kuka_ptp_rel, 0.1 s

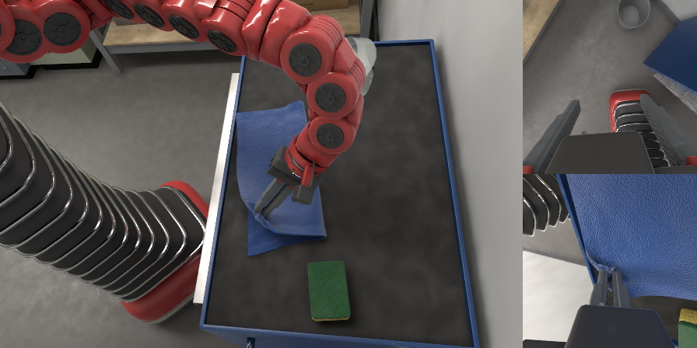R joints 4 35 33 -5 -39 -34 -99, 283 -537 66, -56 21 -80, 41 -77 -49, 5. L joints 50 36 -31 4 19 -38 20, 655 169 211, 0 0 -100, 0 -100 0, 80. Torso joints 789. Camera 173 -816 719, 20 45 -87, 76 -63 -15

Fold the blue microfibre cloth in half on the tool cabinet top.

R: PTP_REL {A1 0.66, A2 0.00, A3 -0.38, A4 0.13, A5 0.03, A6 -0.19, A7 -0.35}
R: GRIP(6.7)
